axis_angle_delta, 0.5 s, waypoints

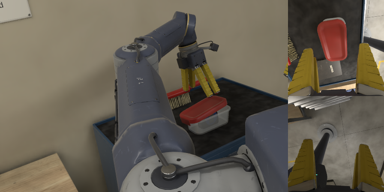R 429 -124 1255, 0 0 -100, 16 -99 0, 110. L 778 99 1094, -6 -18 -98, -88 -46 14, 110. Camera -229 235 1541, 92 6 -39, 0 -99 -14

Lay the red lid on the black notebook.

right position: 0.0 0.0 0.0; rotation: 0.99 -0.09 0.08 0.1; gripper: 11.0
left position: 0.0 0.1 -4.8; rotation: -0.03 -0.37 0.93 1.9; gripper: 11.0
